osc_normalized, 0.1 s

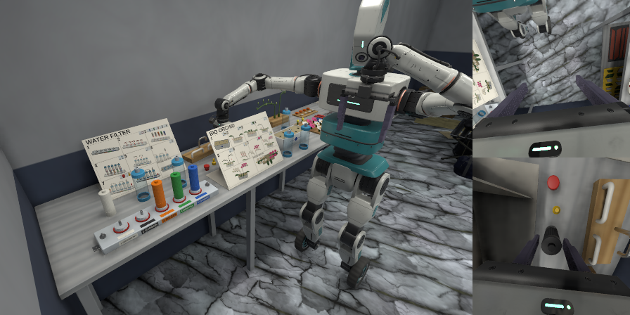R 418 -542 877, 0 0 -100, -1 -100 0, 62. L 406 170 1186, 0 0 -100, 0 100 0, 128. Base. Camera 1216 467 1516, -58 -66 -48, -74 67 -2

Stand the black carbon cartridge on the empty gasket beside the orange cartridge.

[0.000, 0.000, 0.000, 0.000, 0.000, 0.000, 0.66, 0.000, 0.000, 0.000, 0.000, 0.000, 0.000, -1.00, 0.000, 0.000, 0.000]
